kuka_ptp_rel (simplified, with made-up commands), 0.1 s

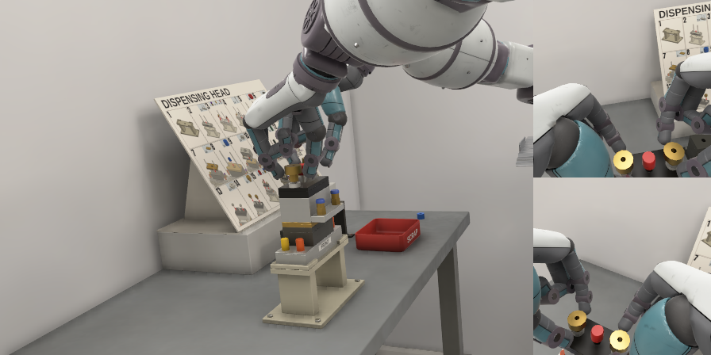R joints 126 13 -73 87 71 -69 63, 800 246 234, -14 38 -91, 94 33 -1, 17, tips 22 32 153, 23 83 155, 9 55 81. L joints 1 119 38 111 85 -45 77, 782 319 232, 14 -38 -92, -94 -33 -1, 16, tips 20 -33 153, 23 -84 155, 9 -55 79. Torso joints 279. Camera 199 1113 404, 61 -77 -18, -79 -60 -11

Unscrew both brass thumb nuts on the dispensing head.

R: PTP_REL {A1 0.75, A2 -0.61, A3 -0.93, A4 1.19, A5 -3.27, A6 -3.01, A7 7.44}
R: GRIP(19.3)
R: SET_middle({middle_x 0.0, middle_y -0.4, middle_z 2.4})
L: PTP_REL {A1 -2.48, A2 -0.83, A3 2.59, A4 -2.38, A5 6.72, A6 0.36, A7 -11.68}
L: GRIP(17.1)
L: SET_middle({middle_x 0.0, middle_y 0.5, middle_z 3.6})
